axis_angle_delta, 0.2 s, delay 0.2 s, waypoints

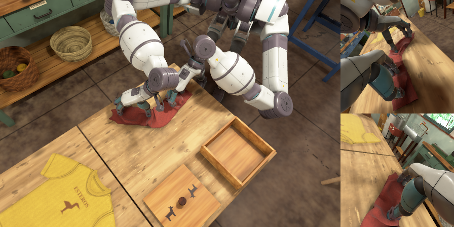R 888 -156 24, 1 -3 -100, 36 -93 3, 98, tips 22 -1 153, 30 117 154, 6 117 154. L 725 -31 25, 3 -1 -100, -98 21 -3, 55, tips 21 -20 154, 30 -93 155, 6 -97 155. Camera 1263 169 855, -46 -19 -87, -45 89 4

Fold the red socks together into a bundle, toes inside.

right position: 0.4 -0.8 -0.1; rotation: 0.57 0.05 -0.82 0.4; gripper: 11.1; thumb: 0.1 -0.9 -0.2; index: 0.0 0.1 0.0; middle: 0.0 0.0 0.0
left position: -1.0 0.2 0.0; rotation: 0.23 0.95 -0.21 0.1; gripper: 6.0; thumb: 0.0 0.2 0.0; index: 0.0 -0.5 0.0; middle: 0.0 -0.2 0.0
